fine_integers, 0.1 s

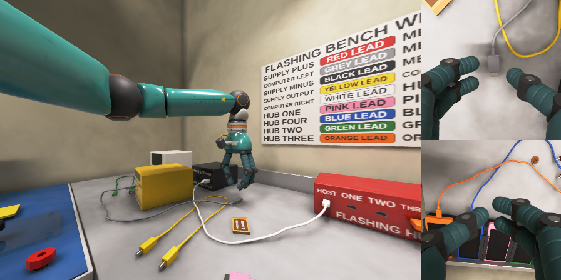R 339 -420 233, 0 0 -100, 18 98 0, 4, tips 0 -11 146, 12 10 147, -12 10 147. L 595 115 64, -1 0 -100, 47 88 0, 27, tips 0 25 145, 12 -20 146, -12 -20 146. Base. Head 22 0. Camera 182 34 188, 93 37 0, 37 -93 0
33889,-42015,23322,2776,31244,16,379,0,-1077,14575,1151,987,14654,-1151,1037,14655,59543,11538,6353,-7529,-30447,6,2747,0,2469,14542,1151,-1983,14647,-1151,-1994,14624,0,0,0,3833,1

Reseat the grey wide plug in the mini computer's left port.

33884,-42009,23319,2777,31244,21,423,0,-1070,14577,1151,981,14647,-1152,1026,14658,59674,11549,4630,-7537,-30482,18,2042,0,1810,14401,1151,-1603,14555,-1152,-1660,14533,3,-1,-1,3806,1
